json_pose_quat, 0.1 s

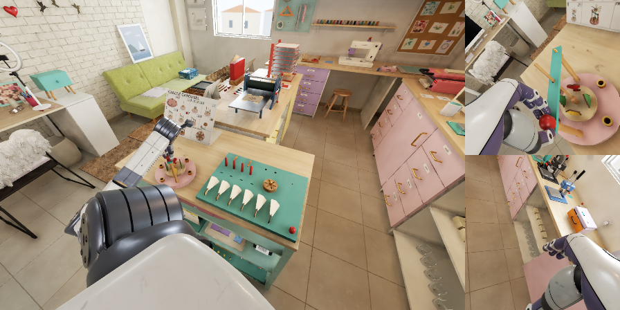R 514 -137 422, 0 0 -100, 96 -29 0, 96, tips 15 -12 123, 21 106 124, 4 106 125, -13 107 122, -28 104 102. L 234 683 202, 0 0 -100, 17 -98 0, 20, tips 15 -28 124, 24 -63 126, 6 -63 125, -10 -41 66, -22 -39 60. Head 51 42. Camera 103 65 719, 47 58 -67, 77 -63 0
{"right": {"position": [0.514, -0.137, 0.422], "rotation": [0.001, 0.805, 0.594, 0.001], "gripper": 0.096, "thumb": [0.015, -0.012, 0.123], "index": [0.021, 0.106, 0.124], "middle": [0.004, 0.106, 0.125], "ring": [-0.013, 0.107, 0.122], "little": [-0.028, 0.104, 0.102]}, "left": {"position": [0.234, 0.683, 0.202], "rotation": [0.002, 0.996, 0.087, -0.001], "gripper": 0.020, "thumb": [0.015, -0.028, 0.124], "index": [0.024, -0.063, 0.126], "middle": [0.006, -0.063, 0.125], "ring": [-0.010, -0.041, 0.066], "little": [-0.022, -0.039, 0.060]}, "head": [0.886, 0.733]}

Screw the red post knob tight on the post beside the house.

{"right": {"position": [0.514, -0.137, 0.423]}, "left": {"position": [0.233, 0.684, 0.201], "rotation": [0.001, 0.995, -0.100, -0.002], "gripper": 0.002, "thumb": [0.017, -0.054, 0.114], "index": [0.022, -0.050, 0.121], "middle": [0.005, -0.052, 0.120], "ring": [-0.010, -0.041, 0.063], "little": [-0.021, -0.039, 0.057]}}
